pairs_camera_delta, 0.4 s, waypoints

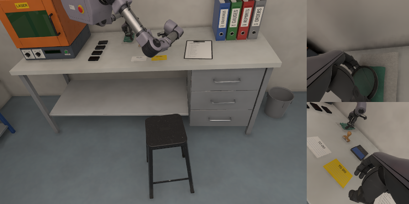R 95 -425 1590, 9 74 67, -19 -65 74, 38, tips 15 20 124, 23 73 126, 5 74 126, -11 40 66, -27 38 60. L -246 -683 2069, 8 73 68, 65 48 -59, 76, tips 15 2 124, 24 -89 126, 5 -88 126, -12 -43 56, -28 -40 50. Base. Camera 1773, -9 -74 -67

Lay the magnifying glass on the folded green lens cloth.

R: position x=+0 y=+0 z=+0 grip=-1 index index_x=+0 index_y=+1 index_z=+0 middle middle_x=+0 middle_y=+0 middle_z=+0 ring ring_x=+0 ring_y=+1 ring_z=+0 little little_x=+0 little_y=+1 little_z=+0 | L: position x=+1 y=+6 z=+7 rotation rx=+0.0 ry=+0.1 rz=+0.0 grip=-15 thumb thumb_x=+1 thumb_y=-38 thumb_z=-2 index index_x=+0 index_y=+18 index_z=+0 middle middle_x=+0 middle_y=+18 middle_z=-4 ring ring_x=+0 ring_y=+0 ring_z=+0 little little_x=+0 little_y=+0 little_z=+0 | base forward=+0 left=+0 turn_left=+0.0
